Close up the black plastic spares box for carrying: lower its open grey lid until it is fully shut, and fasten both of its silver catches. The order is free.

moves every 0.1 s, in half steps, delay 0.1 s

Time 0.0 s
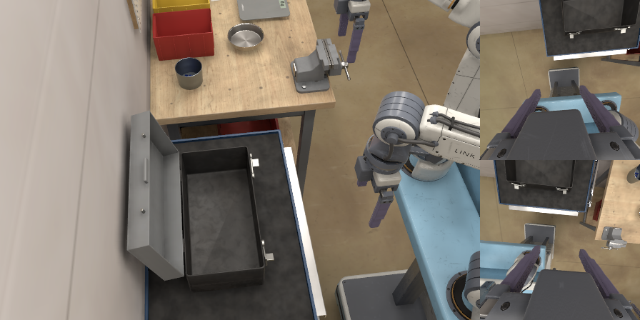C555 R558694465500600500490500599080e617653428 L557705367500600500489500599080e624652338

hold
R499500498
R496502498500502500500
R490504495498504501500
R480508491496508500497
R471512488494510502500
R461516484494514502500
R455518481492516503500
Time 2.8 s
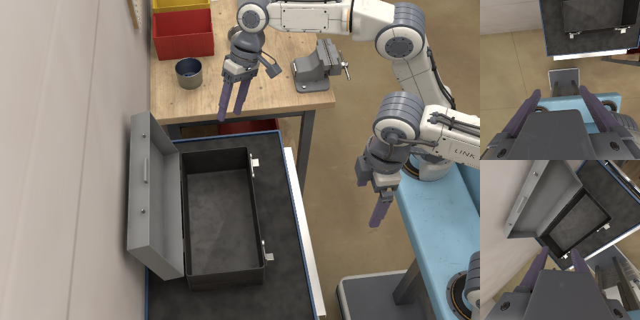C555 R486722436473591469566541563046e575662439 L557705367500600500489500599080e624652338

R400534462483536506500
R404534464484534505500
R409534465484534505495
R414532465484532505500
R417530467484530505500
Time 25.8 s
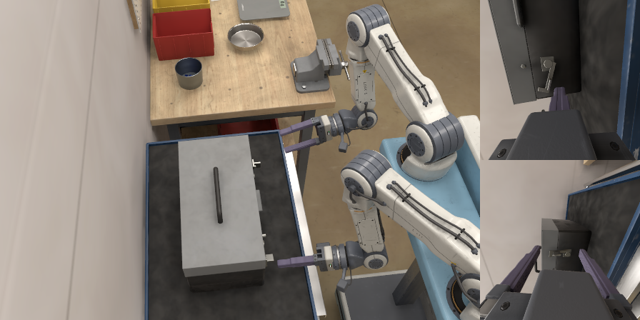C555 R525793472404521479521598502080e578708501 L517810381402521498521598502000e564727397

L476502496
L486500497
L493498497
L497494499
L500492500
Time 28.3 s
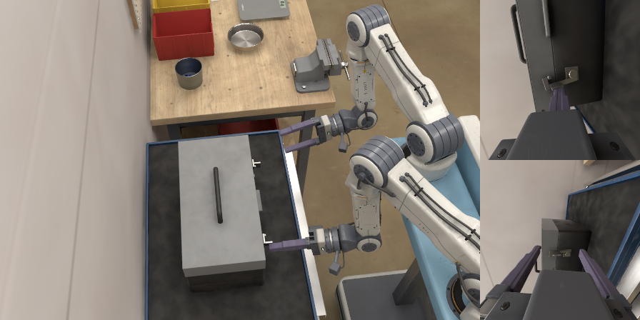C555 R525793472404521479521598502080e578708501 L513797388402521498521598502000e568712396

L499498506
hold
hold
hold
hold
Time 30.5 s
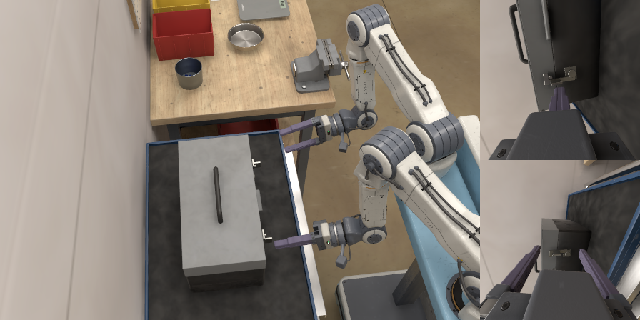C555 R525793472404521479521598502080e578708501 L517796389404526493526597502000e574707399

L537480491493480478524
L538476492493478478500
L537472491492476477517
L535468495492476477500
L532466494494476475513
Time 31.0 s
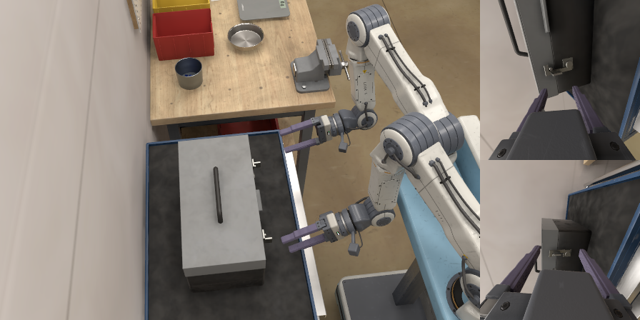C555 R525793472404521479521598502080e578708501 L524792387410538479538592502054e583695399

L530466495494476475500
L526466496493478478510
L522468498494480480500
L518472498494484483503
L515478498496488486500
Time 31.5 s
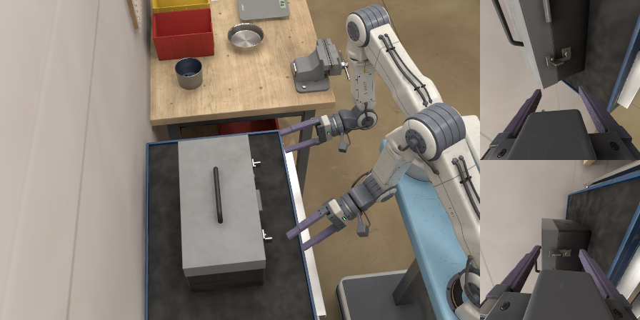C555 R525793472404521479521598502080e578708501 L530786386421549463552586504077e589683394

L511484498498492489500
L506490498498494494500
hold
hold
hold
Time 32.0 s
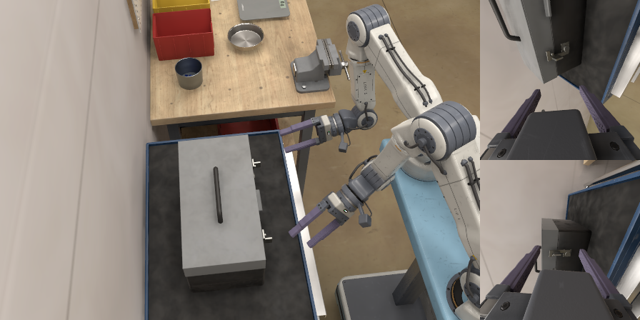C555 R525793472404521479521598502080e578708501 L532783386427554458557582506080e591679391

hold
hold
hold
hold
hold
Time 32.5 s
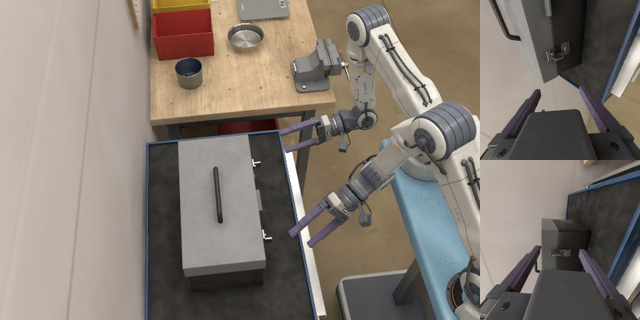C555 R525793472404521479521598502080e578708501 L532783386427554457557582506080e591679391

hold
hold
hold
hold
hold
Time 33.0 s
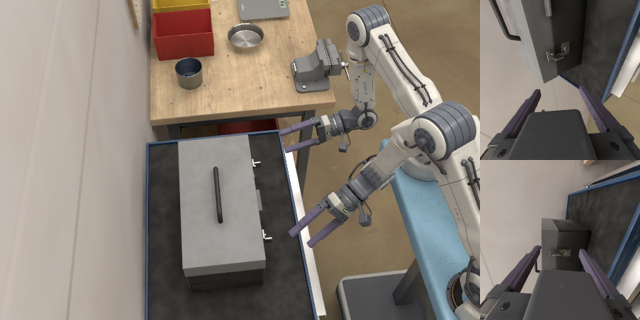C555 R525793472404521479521598502080e578708501 L532783386427554457557582506080e591679391

done
